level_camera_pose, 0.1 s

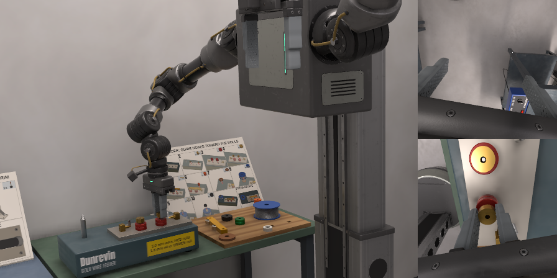R -181 521 1711, 0 100 0, -63 0 77, 24. L 93 31 859, 0 100 0, 41 0 -91, 110. Base. Camera 1417, -1 17 99, 100 5 0
R455630678500600500437500577024 L523508465500600500541500409110 B500500500

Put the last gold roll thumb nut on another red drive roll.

R455630678500600500482500598000
